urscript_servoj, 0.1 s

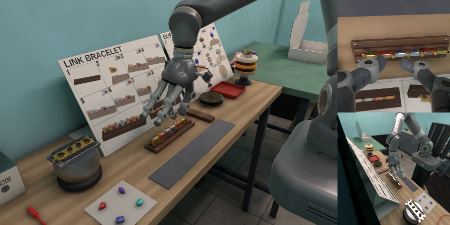R joints 67 47 84 121 -68 71 -64, 498 14 84, 1 11 -99, 7 99 11, 19, tips 0 -23 177, 30 125 157, 0 19 178, -30 123 158. Torso joints 705. Camera 79 600 473, 54 -69 -48, -79 -61 0
servoj([1.1663, 0.8134, 1.4664, 2.1149, -1.1834, 1.2437, -1.1218])
rq_move(223)
set_thumb([0.000, -0.023, 0.177])
set_index([0.030, 0.125, 0.157])
set_middle([0.000, 0.019, 0.178])
set_ring([-0.030, 0.123, 0.158])
set_torso([0.705])

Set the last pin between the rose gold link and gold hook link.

servoj([1.2898, 0.8302, 1.4802, 2.1476, -1.2020, 1.2498, -1.2334])
rq_move(225)
set_thumb([0.000, -0.022, 0.176])
set_ring([-0.030, 0.125, 0.156])
